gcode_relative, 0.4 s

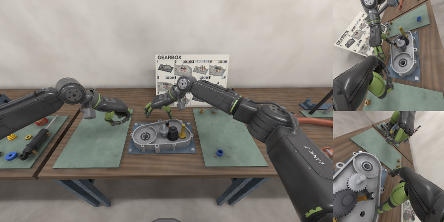R 568 37 71, 8 6 -99, 7 99 7, 96, tips 15 -12 123, 24 106 124, 7 106 125, -10 40 66, -21 39 59. L 480 187 119, -1 0 -100, -58 81 0, 0, tips 18 -35 106, 19 -56 108, 6 -44 68, -10 -41 61, -21 -41 55. Base. Head 0 43. Camera 106 1 539, 73 0 -68, 0 -100 0

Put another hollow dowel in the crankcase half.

T1 G91 G1 X0.1 Y-1.6 Z4.3 A0.0 B0.0 C-0.5 S96.0
T1 M100 (thumb) -0.4 1.3 0.2
T1 M100 (index) 0.5 -1.2 -0.1
T1 M100 (middle) 0.0 -2.1 0.0
T2 G91 G1 X0.0 Y0.0 Z0.0 A0.0 B0.0 C0.0 S0.0
